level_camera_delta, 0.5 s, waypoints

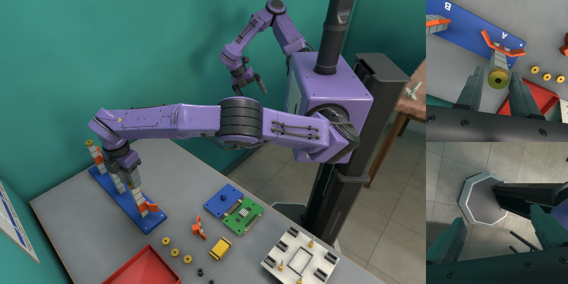R 148 566 983, 49 87 -4, 84 -48 -25, 94. L -284 568 509, 0 100 0, 88 0 -47, 38. Base. Camera 758, -4 64 77, 100 6 0

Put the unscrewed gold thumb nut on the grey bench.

R500500500 L500500499500649500500 B500500500
